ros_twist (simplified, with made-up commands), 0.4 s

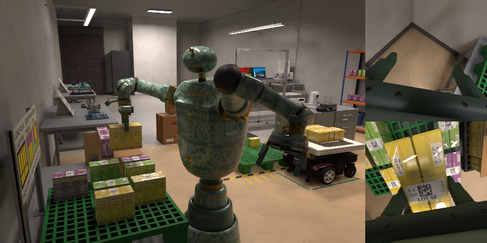R 363 -287 492, 0 -1 -100, -23 -97 1, 75. L 221 558 515, 74 16 -66, 21 -98 0, 110. Base. Camera 920 1043 838, -56 -80 -22, -82 57 0

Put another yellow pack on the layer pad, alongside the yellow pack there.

right_twist: {linear: {x: -0.089, y: -0.219, z: 0.017}, angular: {x: -0.01, y: -0.01, z: 0.02}}
right_gripper: {position: 0.063}
left_twist: {linear: {x: 0.000, y: 0.000, z: 0.000}, angular: {x: 0.00, y: 0.00, z: 0.00}}
left_gripper: {position: 0.110}
cmd_vel: {linear: {x: 0.000, y: 0.000}, angular: {z: 0.000}}
